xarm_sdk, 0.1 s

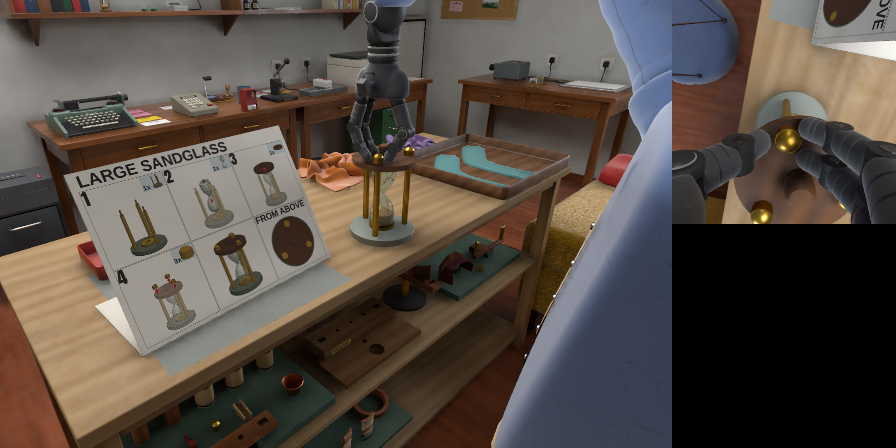R 599 -129 219, -1 0 -100, 99 14 -1, 24, tips 0 -24 176, 15 22 179, -15 23 179. Base. Camera 25 578 493, 63 -64 -44, -71 -70 -1
arm.set_servo_cartesian([599.4, -129.3, 219.1, -179.7, 0.1, 98.0])
arm.set_gripper_position(133)
arm.move_thumb(0.0, -23.6, 176.3)
arm.move_index(15.2, 22.5, 178.5)
arm.move_middle(-15.2, 22.8, 178.7)
base.move(0.0, 0.0, 0.0)

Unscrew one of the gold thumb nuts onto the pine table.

arm.set_servo_cartesian([599.1, -129.0, 215.8, -179.8, 0.0, 98.2])
arm.move_thumb(0.0, -23.7, 176.3)
arm.move_index(15.2, 22.6, 178.5)
arm.move_middle(-15.2, 22.2, 178.7)
base.move(0.0, 0.1, 0.0)
